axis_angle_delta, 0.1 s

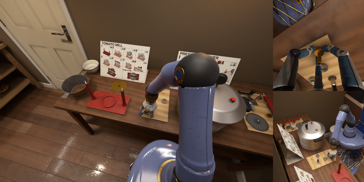R 403 168 24, 0 0 -100, 86 51 0, 22, tips 0 -17 146, 18 10 146, -17 10 146. Base. Camera 14 168 734, 62 14 -78, 22 -98 0

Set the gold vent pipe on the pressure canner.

position: 0.0 0.0 0.0; rotation: 0.64 -0.76 -0.05 0.1; gripper: 0.7; thumb: 0.0 1.0 -0.4; index: -1.2 -0.6 -0.6; middle: 1.2 -0.7 -0.6
base: 0.0 0.0 0.0
